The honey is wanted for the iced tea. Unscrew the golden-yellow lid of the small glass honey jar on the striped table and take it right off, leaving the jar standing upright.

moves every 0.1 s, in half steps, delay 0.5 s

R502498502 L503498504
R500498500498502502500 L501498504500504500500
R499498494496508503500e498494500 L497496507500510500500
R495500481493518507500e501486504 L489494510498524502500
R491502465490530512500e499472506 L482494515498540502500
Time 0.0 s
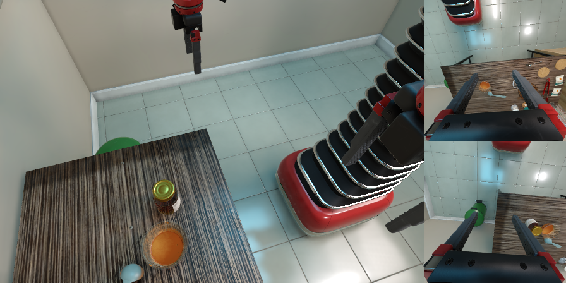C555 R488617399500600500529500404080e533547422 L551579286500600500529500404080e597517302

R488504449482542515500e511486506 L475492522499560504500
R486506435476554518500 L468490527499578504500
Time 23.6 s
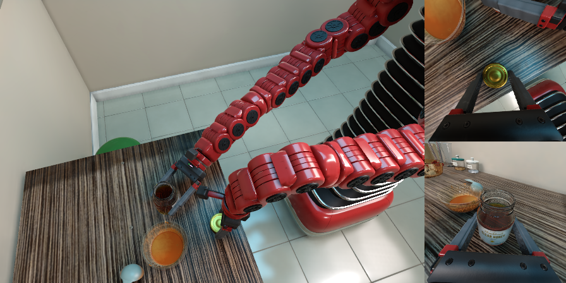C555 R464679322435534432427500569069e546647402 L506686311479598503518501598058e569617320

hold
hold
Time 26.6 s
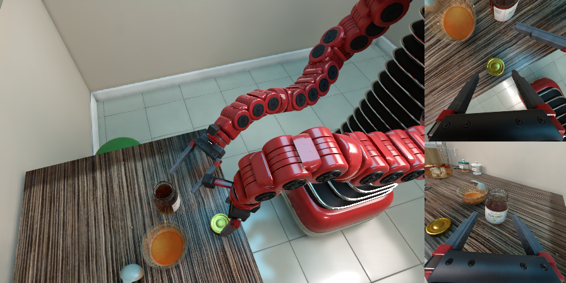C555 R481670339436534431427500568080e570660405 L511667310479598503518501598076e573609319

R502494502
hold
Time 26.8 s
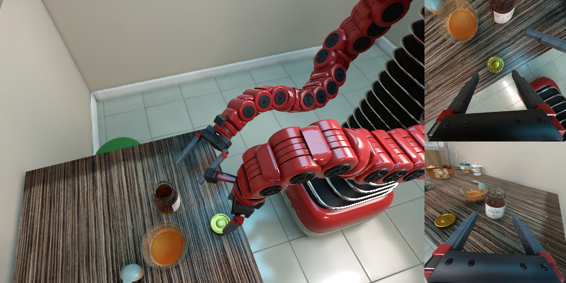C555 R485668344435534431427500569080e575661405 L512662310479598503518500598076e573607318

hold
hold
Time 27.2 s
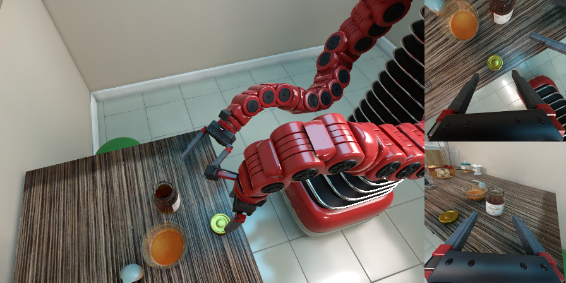C555 R486668346436534431427500569080e576661404 L512660310480598504518500598076e574601317

R498496498
hold
L502498502
hold
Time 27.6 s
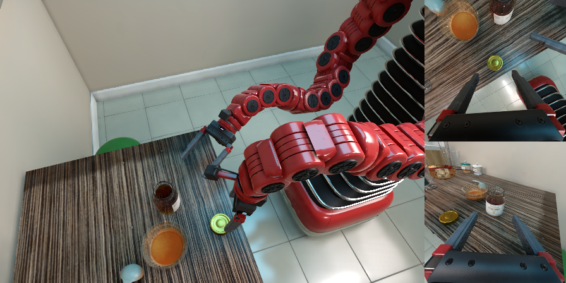C555 R486668346436534431427500568080e576661404 L512660310480598504518500598076e574601317

hold
hold
hold
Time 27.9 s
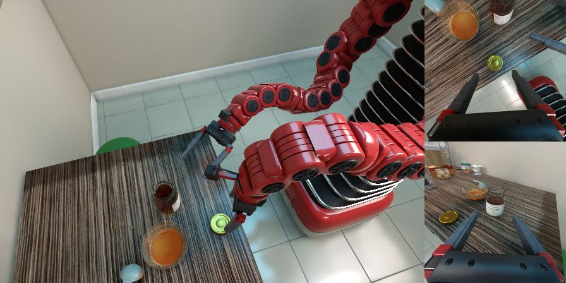C555 R486667345436534431427500569080e576661404 L512660310480598504518500598076e574601317

hold
hold
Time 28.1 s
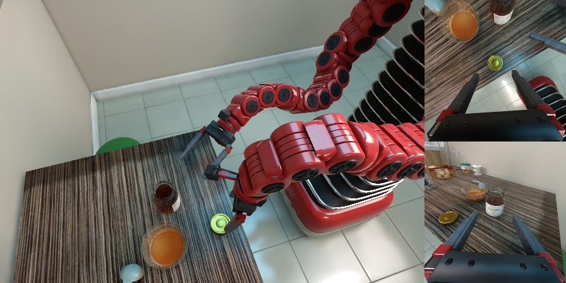C555 R486667345436534431427500569080e576661404 L512660310480598504518500598076e574601317

hold
hold
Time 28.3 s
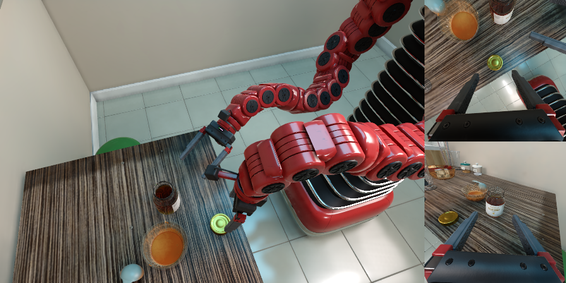C555 R486667345436534431427500569080e576661404 L512660310480598504518500598076e574601317

hold
hold
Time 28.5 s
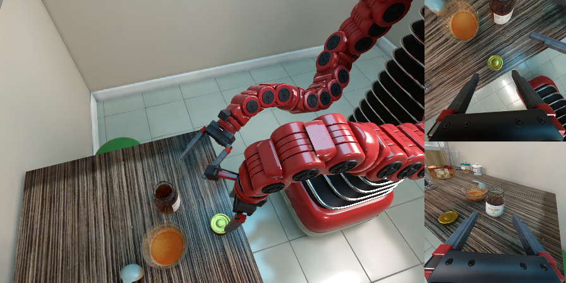C555 R486667345436534431427500569080e576661404 L512660310480598504518500598076e574601317

hold
hold
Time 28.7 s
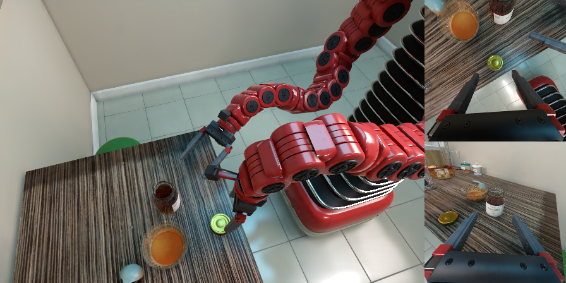C555 R486667345436534431427500569080e576661404 L512660310480598504518500598076e574601317

done
